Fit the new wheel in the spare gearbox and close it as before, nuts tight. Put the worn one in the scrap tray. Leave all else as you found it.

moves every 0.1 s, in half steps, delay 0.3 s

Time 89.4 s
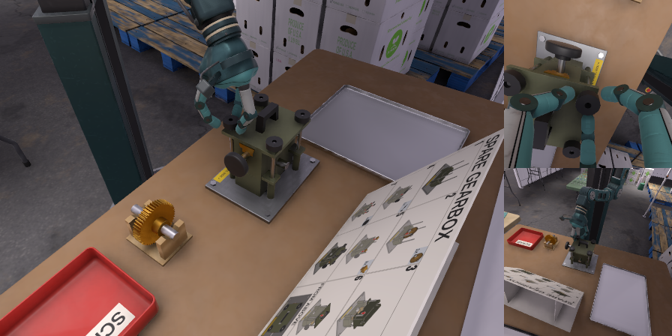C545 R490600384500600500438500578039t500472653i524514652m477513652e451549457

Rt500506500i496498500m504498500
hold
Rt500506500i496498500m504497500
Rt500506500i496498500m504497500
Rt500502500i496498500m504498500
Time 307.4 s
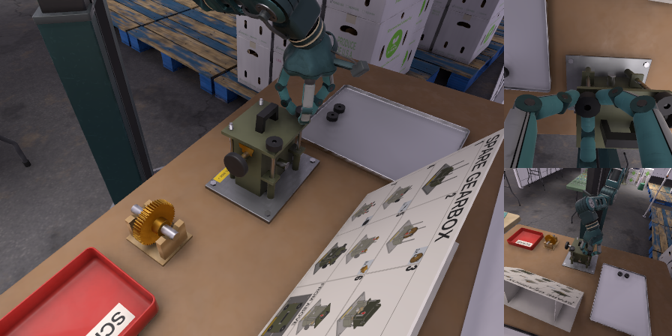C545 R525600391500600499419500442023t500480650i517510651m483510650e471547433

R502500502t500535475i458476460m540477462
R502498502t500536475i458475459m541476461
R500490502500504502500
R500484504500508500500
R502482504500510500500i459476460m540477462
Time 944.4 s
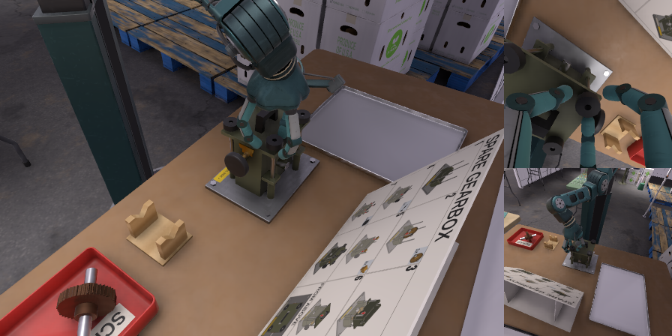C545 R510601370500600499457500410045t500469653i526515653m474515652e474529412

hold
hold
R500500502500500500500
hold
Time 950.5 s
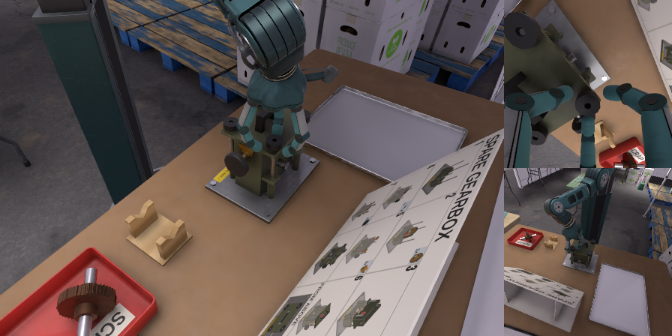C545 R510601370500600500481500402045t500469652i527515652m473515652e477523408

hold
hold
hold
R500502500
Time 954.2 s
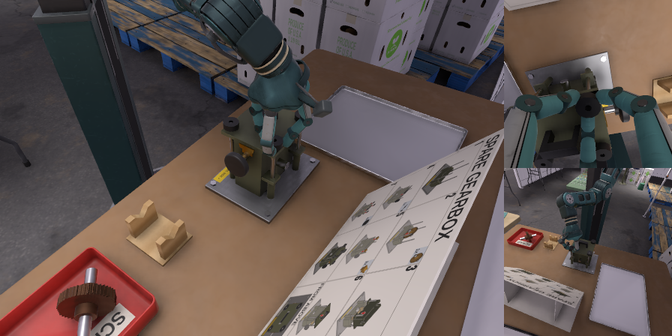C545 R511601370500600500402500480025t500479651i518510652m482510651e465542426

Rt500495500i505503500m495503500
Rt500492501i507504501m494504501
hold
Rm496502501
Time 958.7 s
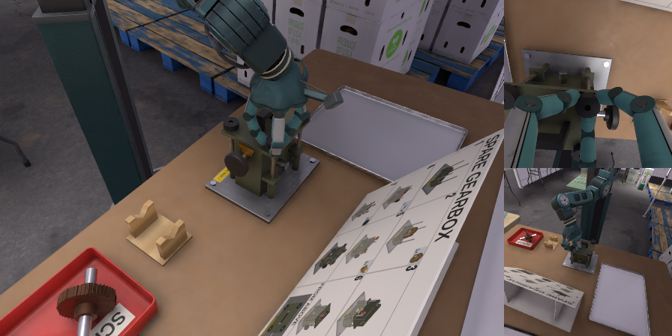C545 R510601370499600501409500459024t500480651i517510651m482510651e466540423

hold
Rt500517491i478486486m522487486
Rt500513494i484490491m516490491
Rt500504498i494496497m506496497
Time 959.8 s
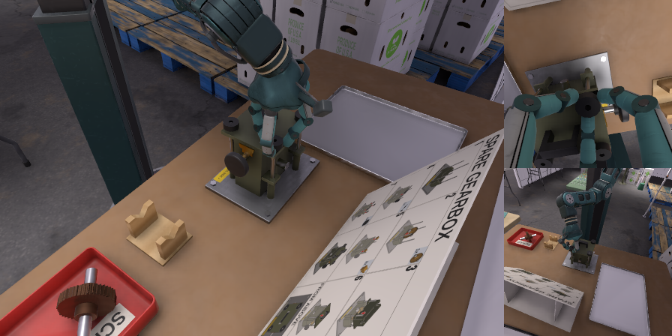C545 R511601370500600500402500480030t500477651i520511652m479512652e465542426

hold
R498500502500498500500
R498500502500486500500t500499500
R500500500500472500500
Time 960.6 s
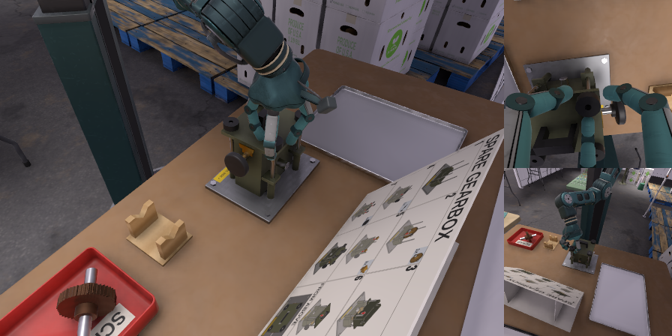C545 R511601370500600499408500460045t500469652i527515652m473516652e467540423

R500498500500444500500
R500498500500446500500
R500498500500446500500
R500500500500448502500
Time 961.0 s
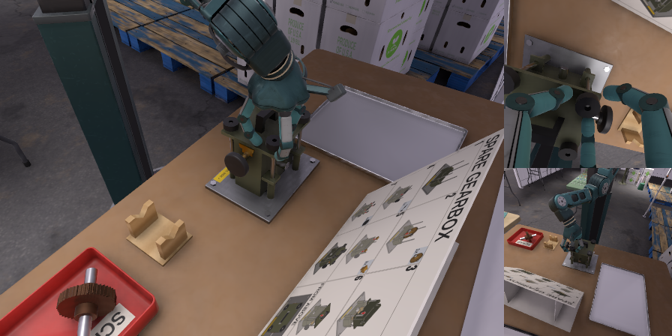C545 R511601370500600500436500423045t500469652i527515652m473516652e471533415

R500500500500452502500
R500498500500458500500
R500498500500474500500
hold
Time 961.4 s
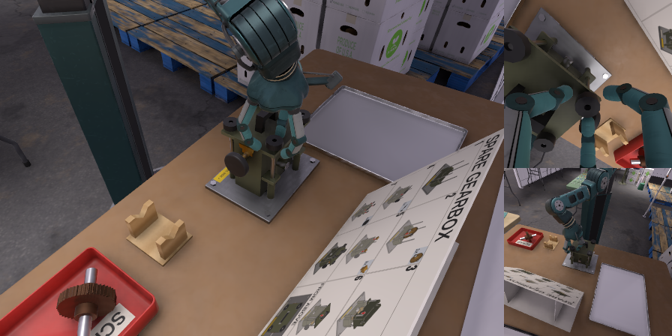C545 R511601370500600500470500405045t500469652i527515652m473516652e476526410

hold
R500498502500500500500t500502500i499499500m501499500
Rt500508500i494496500m506496500
Rt500511500i491495500m509495500
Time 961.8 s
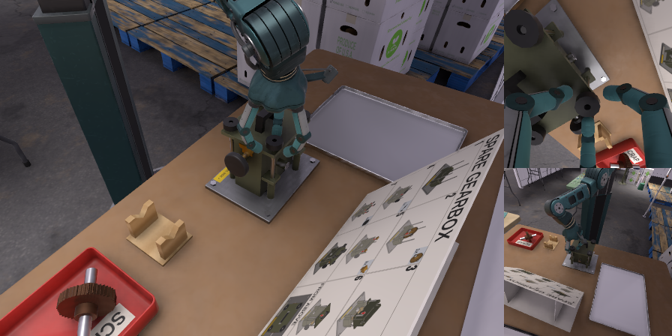C545 R511601370500600500482500402045t500469652i527515652m473516652e477523408

Rt500510500i491495500m509495500
Rt500505500i496498500m504498500
Rt500499499i501500500
Rt500510495i488493494m511493494
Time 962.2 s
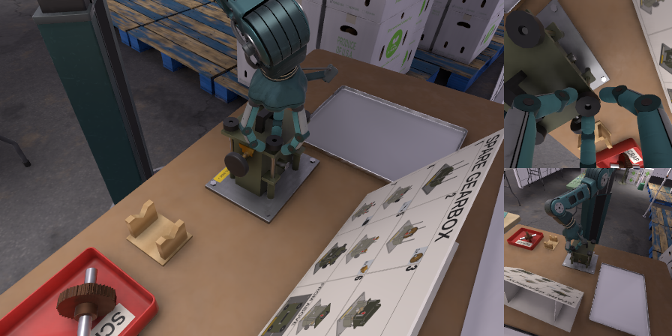C545 R511601370500600500482500402029t500478653i520511652m480512652e477523408

Rt500520490i476486486m523487486
R500500498500502500500t500524488i472484482m527485483
R500500498500518500500i474485483
R498500498500534500500t500524487i472484481m529483481
R498498498500544500500t500525486i471483479m530483479
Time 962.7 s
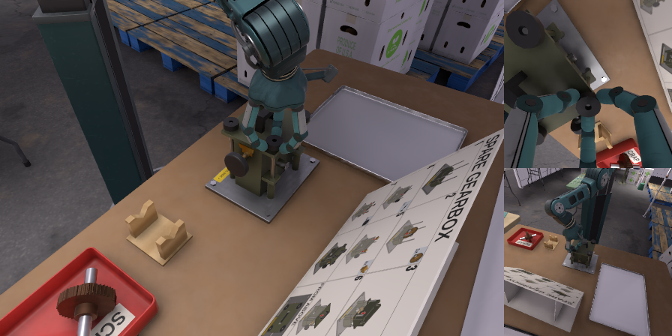C545 R511601370500600500482500402024t500480652i518510652m482511651e477523408

R498498498500546500500
R498498498500548500500
R498498498500550500500
R498498498500552500500
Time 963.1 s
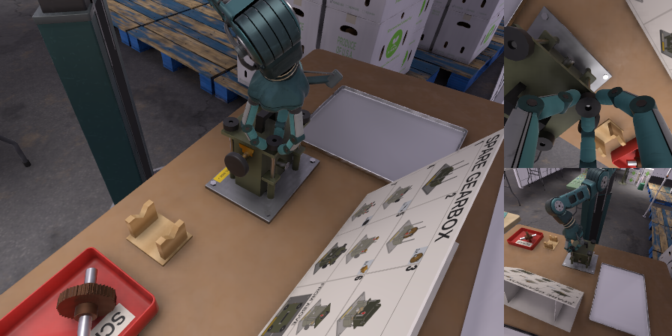C545 R511601370500600500457500410024t500480652i517510651m482510651e473529412

R498498498498552500500
R498498498498554500500
R498498500500558498500
R498498500500562498500
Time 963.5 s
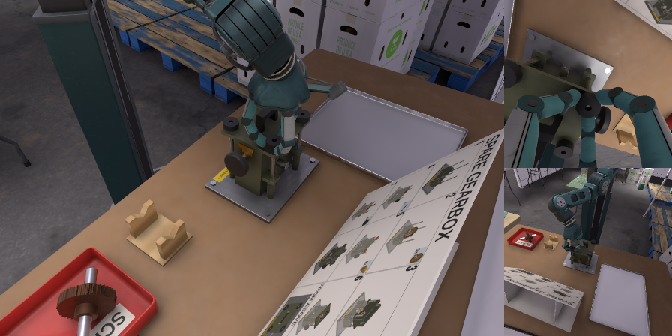C545 R511601370500600501427500432024t500480652i517510651m482510651e469535418

R498498500500560500500
R498498500498538500500
hold
hold
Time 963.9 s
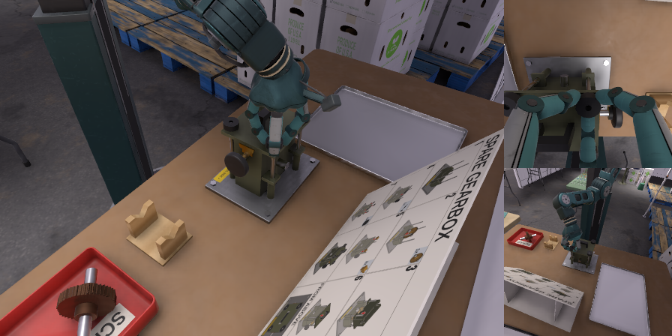C545 R511601370500600501405500470024t500480651i517510651m482510651e466541425

Rt500519491i477487486m523486486
Rt500507497i492495496m509495496
Rt500499500i501500500m499500500
Rt500499500
Rt500499500i501501500m499501500
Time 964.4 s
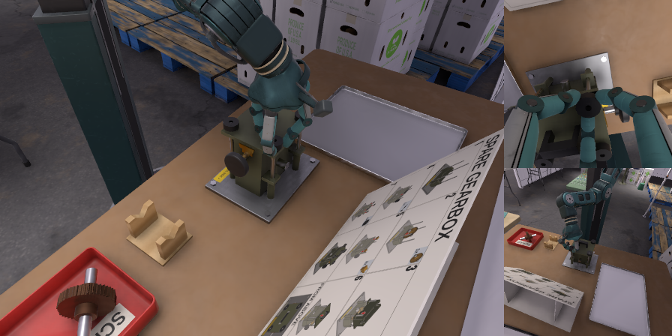C545 R511601370500600500402500480026t500479652i518510652m481511652e465542426

Rt500499500i501501500m499501500
Rt500495500i505503500m495503500
Rt500491500i507504500m493504500
hold
Rt500496500
R500500500500498500500
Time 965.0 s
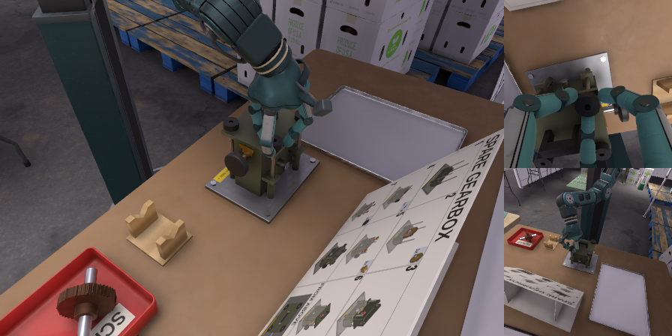C545 R510601370500600500402500480037t500473652i523513652m476514652e465542426

R500500500500486500500
R500500502500472500500
R500500500500454500500
R500502500500442500500
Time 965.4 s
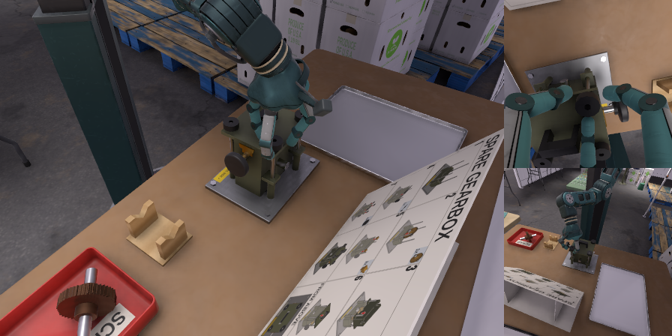C545 R510601370500600500403500476045t500469652i526515652m473516652e465542426

R500500500502438500500i501500500
R500500500502440502500
R502498500500442500500
R500498502500444500500
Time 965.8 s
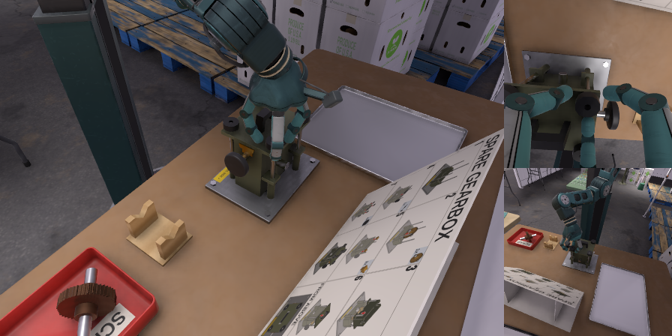C545 R510601370500600500421500439046t500469652i526515652m473516652e468537419

R500498502500448500500
R500498500500450500500
R500500500500452502500
R500500500500456502500
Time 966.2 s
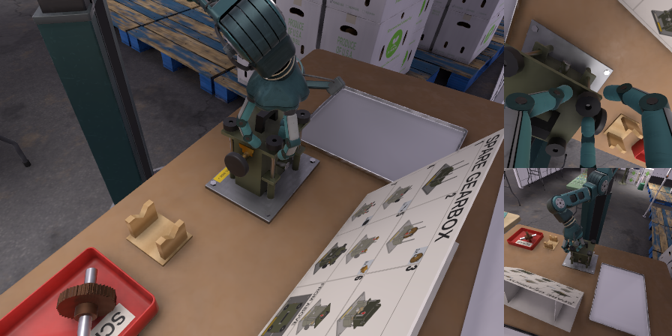C545 R511601370500600500453500412046t500469652i527516652m473516652e473530413

R500498500500474500500
hold
hold
R500500502500500500500
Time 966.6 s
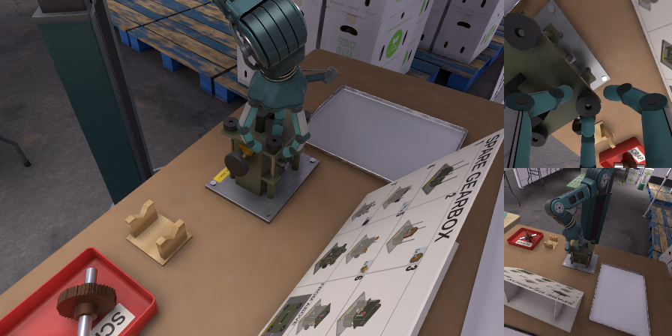C545 R511601370500600500481500402046t500469652i527516652m473516652e477524409

hold
Rt500505500i496498500m504498500
Rt500511500i491495500m509495500
Rt500512500i491495500m509495500
Rt500505500i492495500m508495500
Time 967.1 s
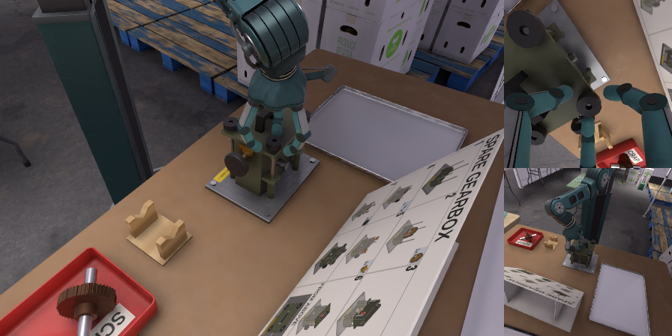C545 R511601370500600500482500402046t500469652i527516652m473516652e477524409

Rt500504500i496498500m504498500
Rt500509496i489494495m511494495
Rt500519490i477487486m522487486
Rt500525485i469482477m531482478
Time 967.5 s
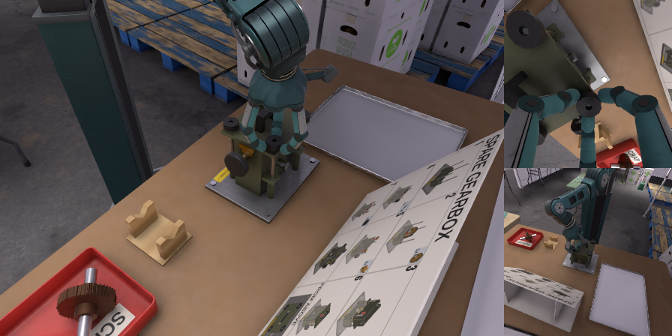C545 R511601370500600500482500402028t500479653i520511653m480511653e477524409

R500500500500510500500m530483479
R500498500500526500500
R500498498500538500500
R500498498500544500500
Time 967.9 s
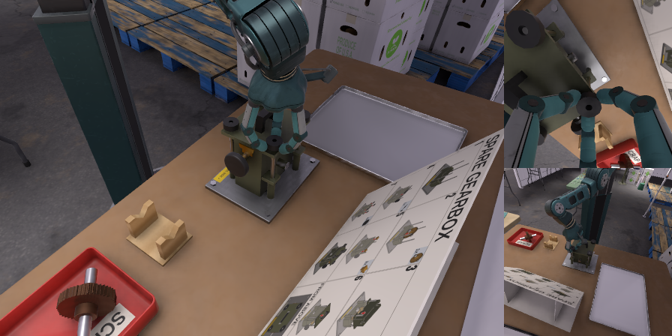C545 R511601370500600500479500402024t500481651i518511652m482511652e477524409

R500498498500546500500
R500498498500548500500
R498498498500550500500
R498498498498552498500
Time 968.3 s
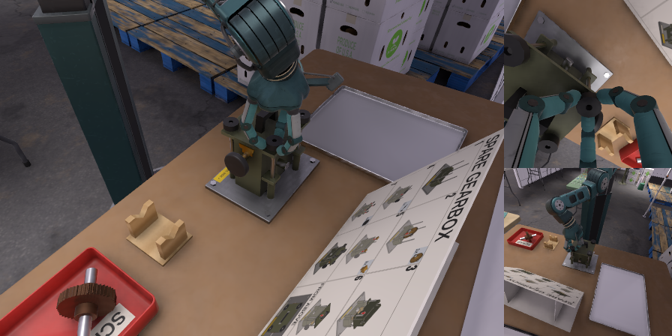C545 R511601370500600500449500414024t500481651i518510652m482511652e473530413

R498498498498552498500
R498498498500554500500
R498498498500558500500
R498498498498562500500
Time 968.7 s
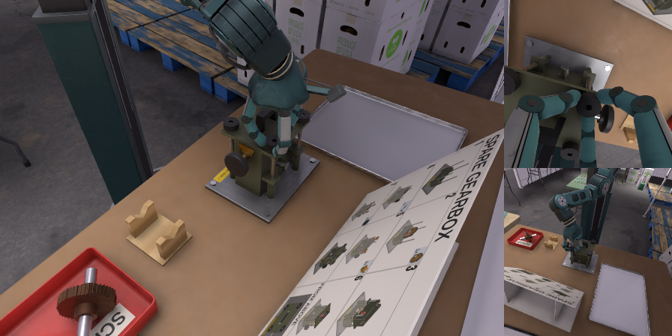C545 R511601370500600500420500440024t500481651i518510652m482510651e468537419

R498498498498550500500
hold
hold
R498498498500500500500
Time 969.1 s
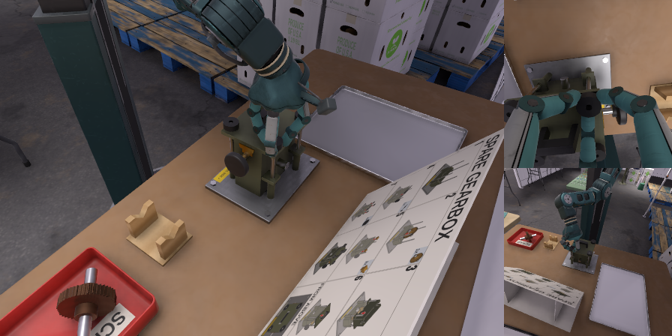C545 R511601370500600500402500478024t500481651i518510652m482510651e465542426

hold
hold
Rt500513494i484490491m516491491
Rt500501500i499500500m501500500
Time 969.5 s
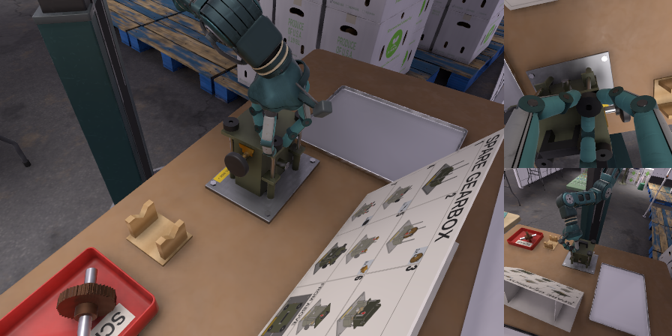C545 R511601370500600501402500480024t500481651i518510652m482511651e465542426

Rt500499500i501500500m499500500
Rt500499500i501501500m499501500
R498500500t500499499i501501499m499501499
Rt500498499i502501499m498501499
Rt500491499i507504500m493504500
Rt500490500
Rt500493501i505503501m495503501
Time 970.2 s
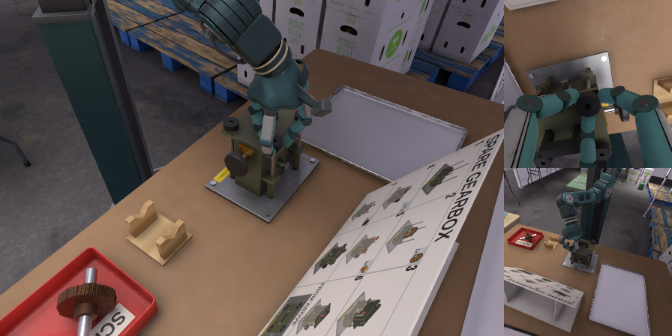C545 R510601370500600500402500480030t500477652i520512652m479512652e465542426

Rt500498501
R500500500500492500500
R500500500500480500500
R500500500500464500500
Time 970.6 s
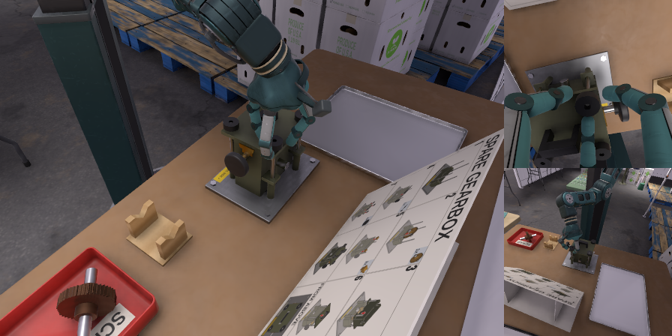C545 R510601370500600500402500480046t500468652i526515652m473515652e465542426

R500502500500446500500
R500500498500438500500
R500498500500438500500
R502498502500442500500
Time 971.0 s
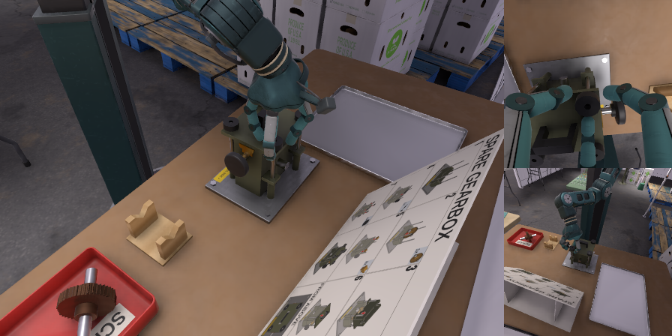C545 R510601370500600500408500460046t500469652i527515652m473516652e467539422

R502500502500444500500
R500500500500446502500
R500498500500448502500
R502498500500450500500
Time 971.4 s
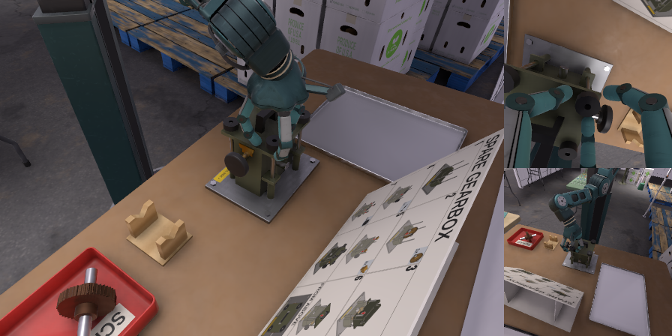C545 R511601370500600499436500423046t500469652i527515652m473516652e471532415

R500500500500454500500
R500498500502464500500
R500498500
hold
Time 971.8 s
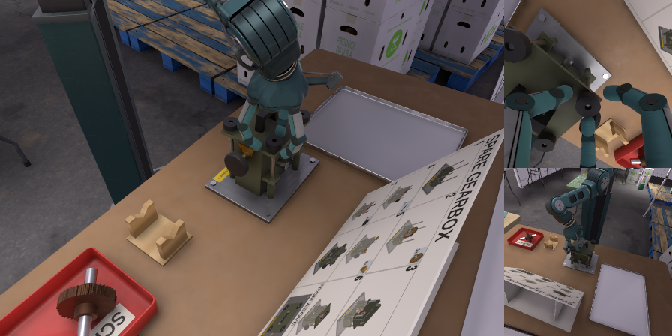C545 R511601370500600499471500404046t500469652i527515652m473516652e476525409

hold
hold
Rt500506500i496497500m505497500
Rt500511500i491495500m509495500
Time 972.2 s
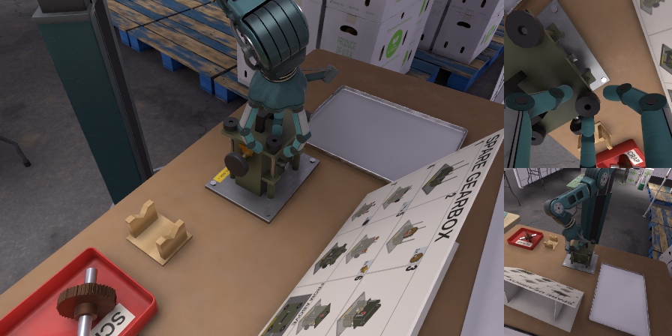C545 R511601370500600500482500402046t500469652i527515652m473516652e477523408

Rt500512500i490494500m510494500
Rt500504499i495497499m504497499
Rt500510495i487493493m513492493
Rt500519489i477486485m523486485
Rt500525486i471483479m529483479
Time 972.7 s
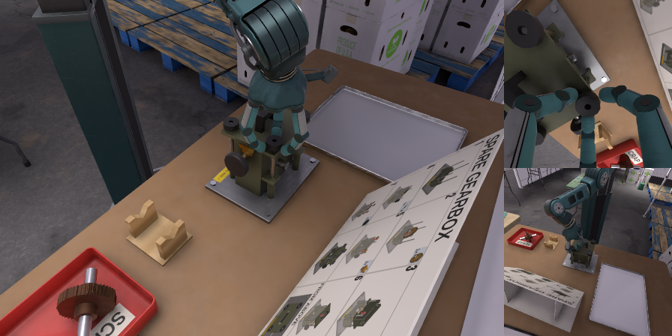C545 R511601370500600500482500402028t500478653i519511653m481511653e477523408

Rm528484480
R498498500498508500500t500518492i479488487m522487487
R498498500498526500500t500515493i481489489m520488489
R498498500500540500500
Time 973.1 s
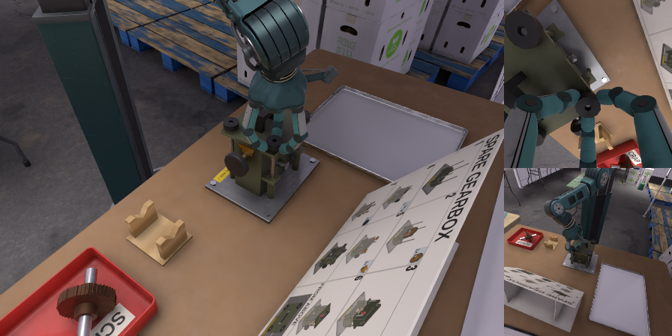C545 R511601370500600500481500402024t500480651i517510651m482510651e477523408

R500498500500544500500t500518491i478487487m523487486
R500498500500546500500t500520489i475486484m526485483
R498498500500548500500t500519490i477486485m524486484
R498498500500550500500t500515493i481489489m520488488
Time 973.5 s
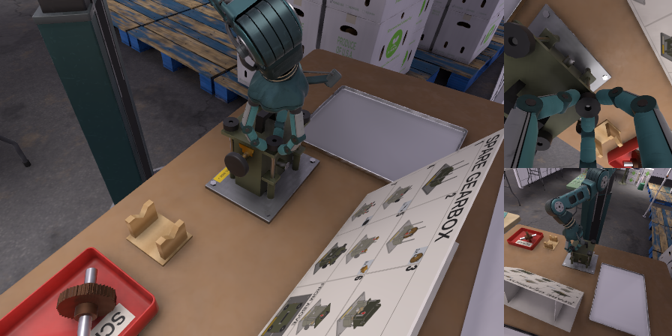C545 R511601370500600500461500408024t500480651i517510651m482510651e474528412

R498498500500550498500t500518491i478487486m523486485
R498498500500552498500t500520490i475486484m526485483
R498498500500556500500t500523488i473484481m528483480
R498498500500560500500m528483480
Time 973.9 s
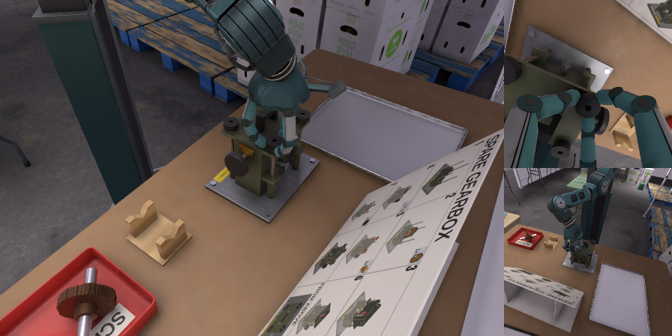C545 R511601370499600500430500428024t500480651i517510651m482510651e470535417

R498498500498562500500t500522488
R498498500498548500500
hold
R498498500500506500500
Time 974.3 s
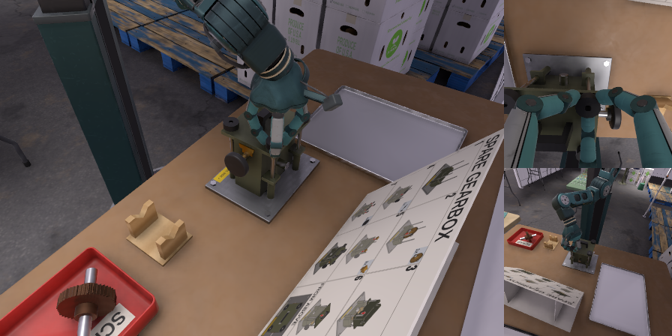C545 R511601370500600501406500465024t500480651i517510651m482510651e466541424

hold
hold
Rt500512495i485492492m515491492
Rt500501500i499500500m501500500
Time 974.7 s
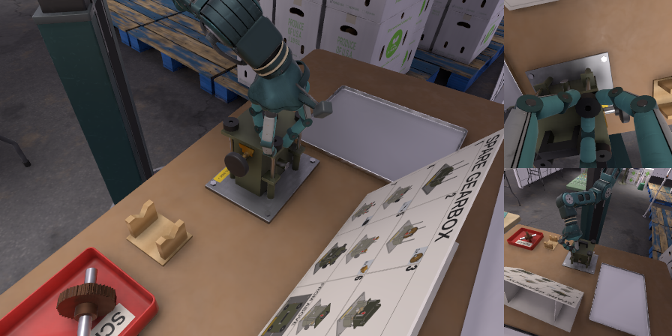C545 R511601370500600501402500481024t500480651i517510651m482510651e465542426

Rt500499500i501500500m499500500
Rt500499500i501501500m499501500
Rt500499499i501501499m499501499
Rt500498499i502501499m498501499
Rt500493500i507504500m494503500
Rt500491500i507504501m494503501
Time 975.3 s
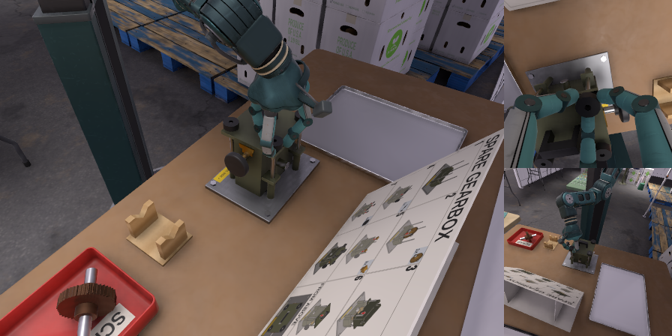C545 R511601370500600500402500480029t500477652i519511651m480512651e465542426

Rt500494501
hold
R502500502500492500500i501501501m498501501
R502500502500478500500
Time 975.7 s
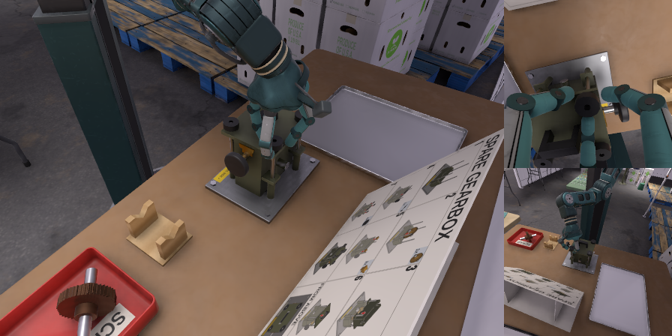C545 R510601370500600500402500480043t500469652i526515651m475515652e465542426

R500500500500462500500
R498500498500448500500
R500500498500440500500
R500500500500438500500
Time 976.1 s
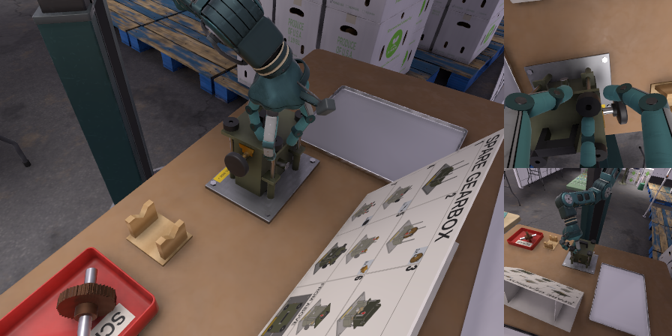C545 R511601370500600500406500465046t500469652i527516652m473516652e466540424

R500498502500440500500
R500498502500444500500
R500498502502448500500
R500500500502448502500
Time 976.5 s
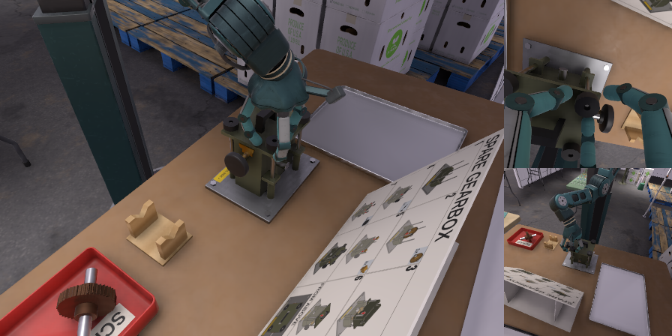C545 R510601370500600499432500427046t500469652i527516652m473516653e470534416

R500500500500450502500
R500500500500452500500
R500500502500464500500
R500498500500484500500
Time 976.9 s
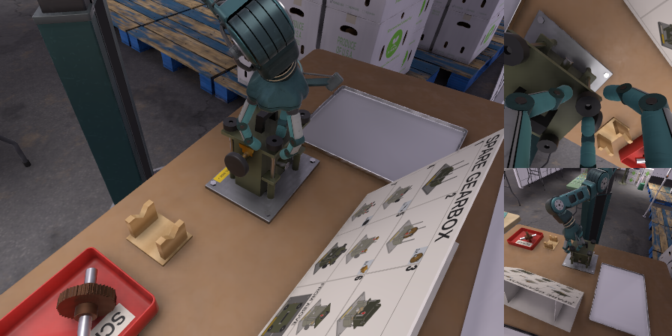C545 R510601370500600500466500406046t500469652i527516652m473516653e475526410

hold
R500500500
hold
hold
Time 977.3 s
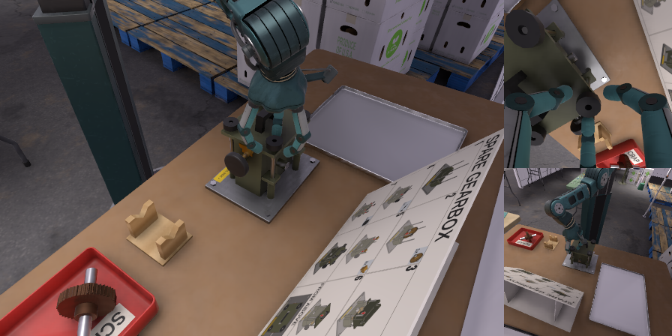C545 R511601370500600500482500402046t500469652i527516652m473516653e477523408

Rt500505500i495497500m505497500
Rt500511500i490494500m510494500
Rt500511500i490494500m511494500
Rt500503499i495497498m505497498
Rt500510495i486492492m515492492
Rt500518491i477486485m524486485
